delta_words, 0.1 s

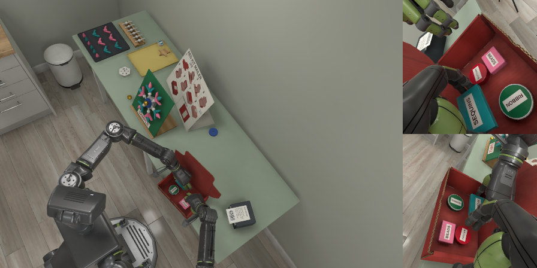R 93 1462 358, 0 100 0, -46 0 89, 60, tips 15 9 124, 24 85 125, 7 85 125, -10 40 66, -22 39 59. L 47 1533 507, 12 99 11, -69 0 72, 70, tips 16 -4 124, 24 -89 125, 7 -89 125, -10 -43 56, -22 -42 51. Base. Camera 2444, 9 88 47, 100 -10 0

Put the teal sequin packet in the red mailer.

R right 0 open 1t500500500i500500500m500501500r500500500l500500500 L left 1 down 9 tipaway 0 close 14t500486499i499507500m500506500r500500500l501501500 B500500500
